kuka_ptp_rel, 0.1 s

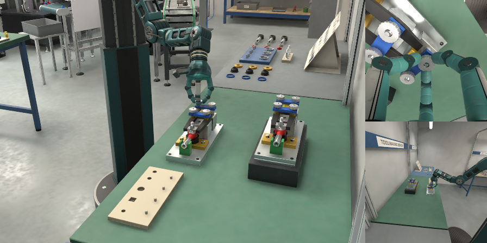R joints -19 28 75 -29 -75 -133, 568 113 130, -1 0 -100, -88 47 0, 20, tips 0 -18 151, 16 9 151, -16 9 151. Torso joints 838. Base. Camera 1832 -443 699, -84 33 -43, 37 93 -2

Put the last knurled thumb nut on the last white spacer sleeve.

PTP_REL {A1 -0.59, A2 2.39, A3 -4.20, A4 -2.87, A5 -5.65, A6 10.64}
GRIP(4.9)
